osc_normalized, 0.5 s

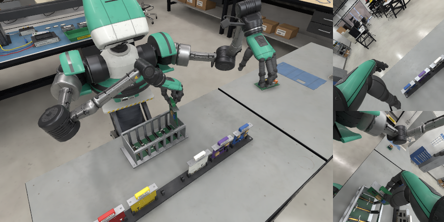R 309 129 216, 3 3 -100, -4 100 3, 7, tips 14 35 124, 19 58 125, 0 56 124, -10 43 56, -22 42 51. L 480 361 366, 0 0 -100, -100 0 0, 96, tips 15 12 123, 21 -106 124, 4 -106 125, -13 -107 122, -28 -104 102. Camera 911 -172 773, -67 31 -68, 43 90 -2

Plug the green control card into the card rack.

[0.000, 0.000, 0.000, 0.000, 0.000, 0.000, 1.00, -0.025, -0.061, 0.043, 0.007, 0.026, 0.022, -0.001, 0.025, 0.018, 0.000, 0.000, 0.000, 0.000, 0.000, 0.000, 0.000, 0.000, 0.000, 0.000, 0.000, 0.000, -1.00, 0.000, 0.000, 0.000, 0.000, 0.000, 0.000, 0.000, 0.000, 0.000, 0.000, 0.000, 0.000, 0.000, 0.000, 0.000]
